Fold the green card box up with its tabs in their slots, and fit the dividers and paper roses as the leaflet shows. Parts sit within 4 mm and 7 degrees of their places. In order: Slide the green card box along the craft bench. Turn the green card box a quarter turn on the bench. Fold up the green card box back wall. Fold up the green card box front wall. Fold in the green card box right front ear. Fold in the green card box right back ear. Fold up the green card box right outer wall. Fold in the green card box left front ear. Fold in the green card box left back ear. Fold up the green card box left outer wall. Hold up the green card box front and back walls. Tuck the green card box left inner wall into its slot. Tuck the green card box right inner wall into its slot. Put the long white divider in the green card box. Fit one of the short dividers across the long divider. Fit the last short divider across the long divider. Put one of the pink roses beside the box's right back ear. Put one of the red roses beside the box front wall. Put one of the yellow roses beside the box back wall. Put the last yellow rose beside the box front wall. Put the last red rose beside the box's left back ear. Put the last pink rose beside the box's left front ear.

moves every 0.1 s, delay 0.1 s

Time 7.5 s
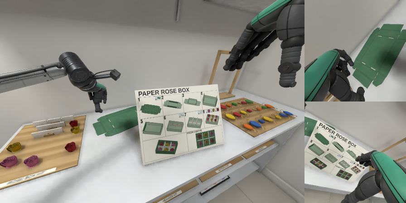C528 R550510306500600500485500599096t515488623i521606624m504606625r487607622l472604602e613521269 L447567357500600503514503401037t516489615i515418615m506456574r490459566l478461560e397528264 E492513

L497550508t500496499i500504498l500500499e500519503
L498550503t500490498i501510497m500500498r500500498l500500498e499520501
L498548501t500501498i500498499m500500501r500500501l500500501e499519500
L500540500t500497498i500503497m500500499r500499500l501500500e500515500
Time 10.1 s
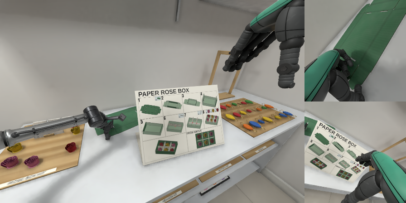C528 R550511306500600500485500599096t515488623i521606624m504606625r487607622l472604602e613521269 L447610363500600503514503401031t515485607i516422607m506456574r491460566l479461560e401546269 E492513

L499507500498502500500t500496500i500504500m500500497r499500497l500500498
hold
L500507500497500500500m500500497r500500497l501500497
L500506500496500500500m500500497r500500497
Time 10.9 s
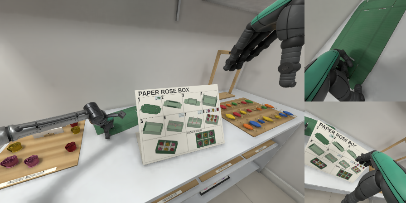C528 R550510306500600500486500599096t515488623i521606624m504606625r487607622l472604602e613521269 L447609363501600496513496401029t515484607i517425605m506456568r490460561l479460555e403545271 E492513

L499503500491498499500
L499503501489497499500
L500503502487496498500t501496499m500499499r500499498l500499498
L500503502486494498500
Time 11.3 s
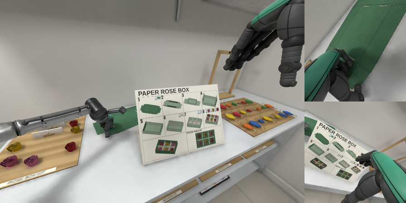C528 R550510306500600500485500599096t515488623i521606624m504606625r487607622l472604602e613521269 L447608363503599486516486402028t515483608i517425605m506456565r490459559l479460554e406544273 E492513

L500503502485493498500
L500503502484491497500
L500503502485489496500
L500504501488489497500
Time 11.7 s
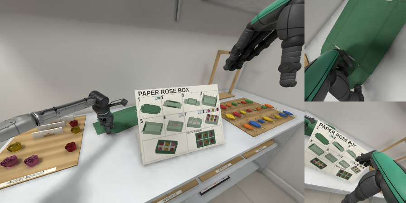C528 R550510306500600500485500599096t515488623i521606624m504606625r487607622l472604602e613521269 L448607363509594468524466409028t515484608i517426606m506455565r490459557l478459552e416544279 E492513

L499506500490491497500t501495498i500502501r499499500
L499506498491491497500t501497499i500502501
L500506497492491498500t501497499
L500507497492491498500i500501501
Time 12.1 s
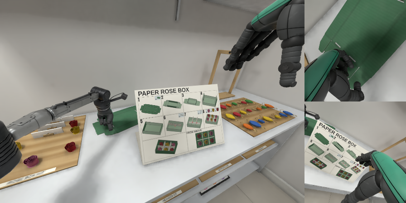C528 R550510306500600500485500599096t515488623i521606624m504606625r487607622l472604602e613521269 L449605364519589459534454418021t516478606i517429606m506455565r490458557l478459552e425545282 E492513

L500507498493490497500t500497500i499501501
L500507498493489497500i499501501
L500507497494490498500t500497500i499501501
L500507496495494499500t501497500i500501502
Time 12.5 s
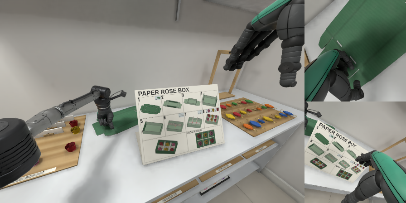C528 R550510306500600500485500599096t515488623i521606624m504606625r487607622l472604602e613521269 L449605365528585456544448427016t517475606i518433605m506455565r490458557l478459552e434545284 E492513

hold
Lt500501501i499497503m500501509r501502508l501502507
Li499495503m500501508
L501506496i499494503m500501507r500501506
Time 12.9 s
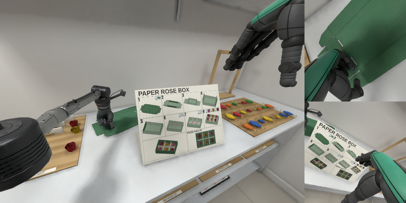C528 R550510306500600500485500599096t515488623i521606624m504606625r487607622l472604602e613521269 L449605365531584456547446430012t517473606i518436605m506456567r490459559l478460554e438545284 E492513

L500503496t500501500i499493503m500500502r500500502
L500499496i499493504m500500502r500500501l500500501
L500494497r500500501
L499489498499500499500i499495502
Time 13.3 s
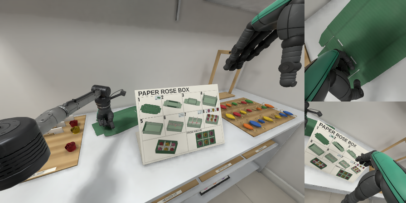C528 R550510306500600500485500599096t515488623i521606624m504606625r487607622l472604602e613521269 L450604364531584455547446430015t517474606i518433607m506457573r490460565l479461559e437545284 E492513

L500489498503506499500i500500499
L499491497508513498500t500502500i500501498e462494493
L498493497510515498500t500502500
L498495497510515498500i500501499
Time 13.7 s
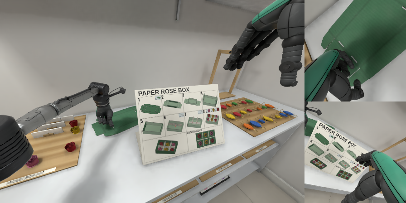C528 R550510306500600500485500599096t515488623i521606624m504606625r487607622l472604602e613521269 L449600363527586457539449424018t517475606i517429609m506457575r490460566l479461560e427542282 E492513

L500496497509516498500
L499495497509516498500t500503500i500498500
L499495497510515498500
L498495496510515497500
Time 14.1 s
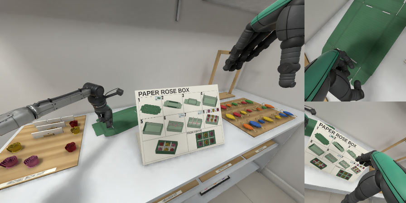C528 R550510306500600500485500599096t515488623i521606624m504606625r487607622l472604602e613521269 L449599363521590463521459411019t517476606i517429608m506457575r490460566l479461560e415542277 E492513

L498495496510516498500
L498495497510516498500t499502500i499498500
L499495497509515498500
L499496497509515498500i500499500e486502490
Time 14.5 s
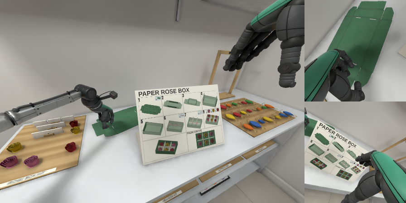C528 R550510306500600500485500599096t515488623i521606624m504606625r487607622l472604602e613521269 L448596362515596474495475403023t517479606i517427608m506457575r490460566l479461560e406544272 E492513

L498495498510516498500e486502489
L497495497510516498500t500502500i500498500e487504489
L498495497510515498500
L498496497510515498500
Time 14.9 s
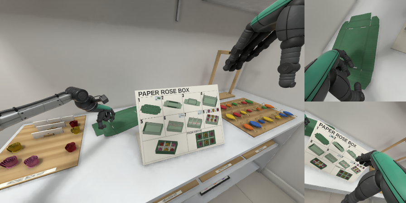C528 R550510306500600500485500599096t515488623i521606624m504606625r487607622l472604602e613521269 L447595361512598485471489405025t516481606i516425608m506457575r490460566l479461560e400545268 E492513

L499496496509515498500
L498496496509515498500t499502501i499498500
L497495497510516498500
L497495497510516498500i500498500
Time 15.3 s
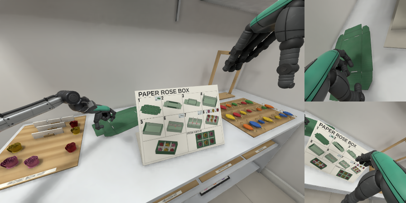C528 R550511306500600500485500599096t515488623i521606624m504606625r487607622l472604602e613521269 L446593360513599497450504414028t516483607i516423608m506457575r490460566l479461560e395548264 E492513

L497496496509515498500t500501500
L497496496509515498500t500503502i500498502
L498496497510516498500
L498496498509515498500i499499502
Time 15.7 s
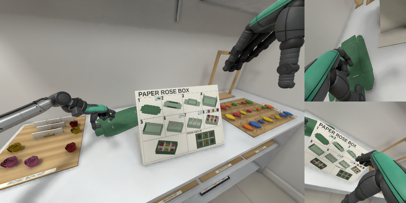C528 R550511306500600500485500599096t515488623i521606624m504606625r487607622l472604602e613521269 L445591359516598508431517429031t516485608i516421608m506457575r490460566l479461560e393552260 E492513

L498498499505509499500
hold
hold
L500499499500500500500
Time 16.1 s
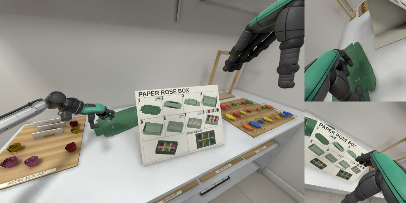C528 R550511306500600500485500599096t515488623i521606624m504606625r487607622l472604602e613521269 L445590359519597514422524442034t515487609i515420610m506457575r490460566l479461560e393554260 E492513

hold
L500500500
Lt500502504i500497505m500500504
Lt503508511i502488512m499495522
Lt500516513i504480513m499473542
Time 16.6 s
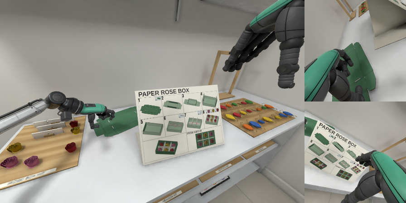C528 R550511306500600500485500599096t515488623i521606624m504606625r487607622l472604602e613521269 L445590359519597515422524442035t515487610i515419612m506457576r490460566l479461560e393554260 E492513

Lt499521509i505480507m500448543
Lt498516503i506491503m501446526
Lt500508500i505498500m501467506
Lt500503499i503499500m501484500
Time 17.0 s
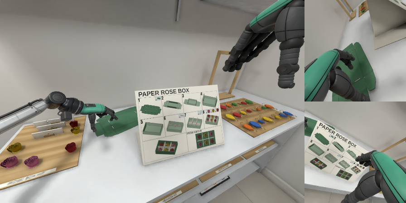C528 R550511306500600500485500599096t515488623i521606624m504606625r487607622l472604602e613521269 L445590359519597514422524442092t515509624i521395624m506410625r490460566l479461560e393554260 E492513

hold
hold
hold
hold
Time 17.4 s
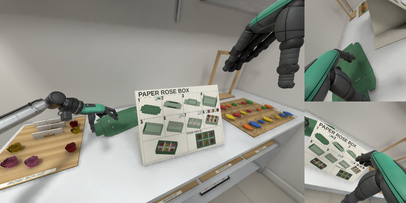C528 R550511306500600500485500599096t515488623i521606624m504606625r487607622l472604602e613521269 L445590359519597514422524442096t515512623i523394624m506394625r490460566l479461560e393554260 E492513

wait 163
L495506514498502505500t500495502i500502501m500502500
L490512527496504509500i500505501m500505500
L491513530495504510500
L491512527495504510500t500496501i500501500m499500500
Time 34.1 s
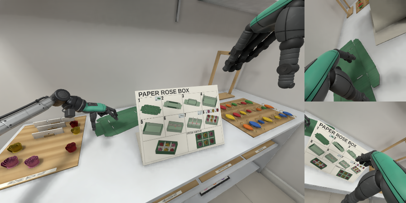C528 R550511306500600500485500599096t515488623i521606624m504606625r487607622l472604602e613521269 L442593365514598511419517443096t515509624i523397625m506396625r490460566l479461560e400553267 E492513

L492512523496504510500t500490501i500503501m500502500r500500499l500500499
L495516516498502507500t500497500i500505500m500505500r499500500l501500500
L497520509499501505500t500499499m500505500r500500501l501500500
L498521504t500500499m500505500r500500501l500500501
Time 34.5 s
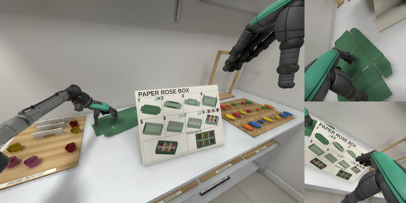C528 R550511306500600500485500599096t515488623i521606624m504606625r487607622l472604602e613521269 L438599374502600504415504447085t515500625i523402626m506400625r490460565l479461559e419549279 E492513

L500519501t499500500m500501500
L500512500t500486501i500507501m500508500r500500498l500500499
Lt501473500i500514501m500513499r500500497l501500497
L498506498500498500500r500500497
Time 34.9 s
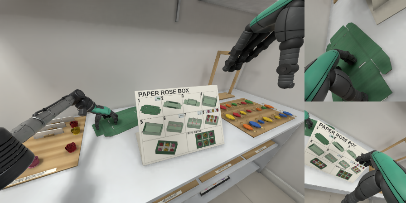C527 R550511306500600500485500599096t515488623i521606624m504606625r487607622l472604602e613521269 L438605375499600504415501447082t515502625i523406626m506405625r490460566l479461560e427549282 E492513

L501507492500495499500i500510500m500508499r500500497l501500497e453513483
L503508485500493499500t501491500i500502500m500500501r500500497
L506508479500491498500t502502500i500498500m500496501r500500497l501500497
L508508477500488499500t504508501i500496500m500494501r500500497
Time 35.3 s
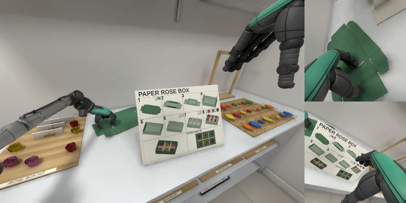C528 R550511306500600500485500599096t515488623i521606624m504606625r487607622l472604602e613521269 L438604372498600504419501442051t511482625i523415626m506417625r490460562l479461556e413552276 E492513

L508508476499487499500t504511501i500495500m500495500l500500498
L508508476499487498500t505511501m500496500r500499498l500499499
L506508477499488498500t505509500i500497500m500497500r500498500
L505508481499490498500t507511499i501498499r500500504l500500504
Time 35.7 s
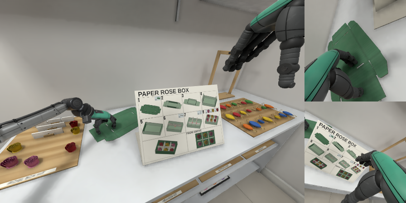C528 R550510306500600500485500599096t515488623i521606624m504606625r487607622l472604602e613521269 L442605363497600504431501428063t509489625i523410626m506410625r490460559l479461553e398552266 E492513

L504507487500493499500t508512499i500497499m500497500
L502507493500497499500t508510499i500497499
Lt507508500r500500502l500500502
Lt507506500r500500502l500500502
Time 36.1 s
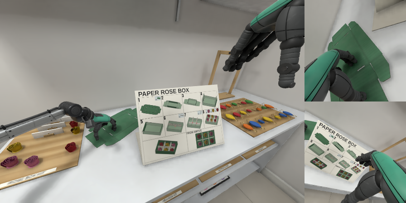C528 R550510306500600500485500599096t515488623i521606624m504606625r487607622l472604602e613521269 L443605358497600504438502421077t513499624i523407625m506408625r490460563l479461557e394551262 E492513

Lm500498500r500500502
Lr500500502l500500501
L500506498500499499500t504501500
L502506497500497499500m500498500
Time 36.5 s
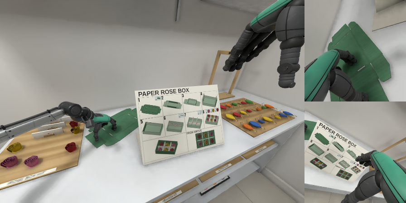C528 R550510306500600500485500599096t515488623i521606624m504606625r487607622l472604602e613521269 L443605358498600504438502421082t516503624i523406625m506407625r491460566l479461559e394551262 E492513

L504506494500494499500t504500500
L508506491500490499500t505499500
L510505488500487500500t504497500m501499500
L511505487500485500500e494495495
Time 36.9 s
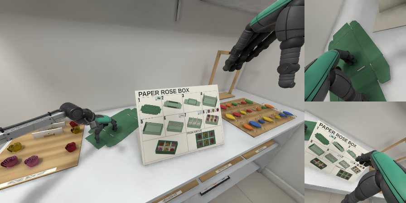C528 R550510306500600500485500599096t515488623i521606624m504606625r487607622l472604602e613521269 L446605356498600504447502415083t516504624i523406625m506406625r491460566l479461559e393551261 E492513

L510505488500485499500t503496501e496496496
L510505488500486499500t504497501m500501501
L508505489500486499500t504496501m500501500
L507505489500486499500t505496501
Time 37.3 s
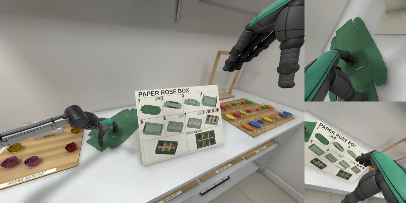C528 R550511306500600500485500599096t515488623i521606624m504606625r487607622l472604602e613521269 L449605351497600503466502406081t515502624i523406625m507405625r491460566l479461559e392549260 E492513

L506505489500486500500m499502500
L507506489500486500500
L508506490501487499500
L508506491501487499500
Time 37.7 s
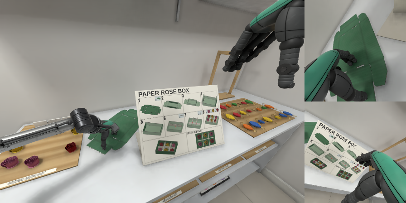C528 R550511306500600500485500599096t515488623i521606624m504606625r487607622l472604602e613521269 L452605347496600502486501401078t514499624i523406625m506407625r491460566l479461559e392549260 E492513

L508506491501486500500
L508506492501486500500e505501506
L507506493501487500500t506499500
L506506494500489500500
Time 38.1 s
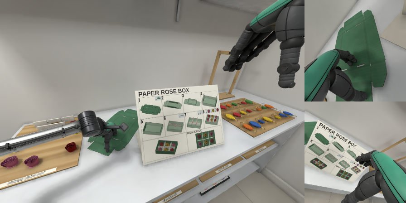C528 R550510306500600500485500599096t515488623i521606624m504606625r487607622l472604602e613521269 L455605344496600501505502400077t514499624i523406625m506407625r491460566l479461559e393549262 E492513

L505505496501491500500t507500500
L503505497
hold
Lt506500501
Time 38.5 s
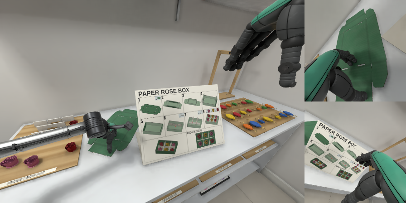C528 R550510306500600500485500599096t515488623i521606624m504606625r487607622l472604602e613521269 L456605343496600501515502401077t515498624i523406625m506407625r491460566l479461559e395550263 E492513

Lt506501501
L502503499
L502496499
L500488501501500500500t505503500i500498500m500497500
L497487511501503500500t499503499
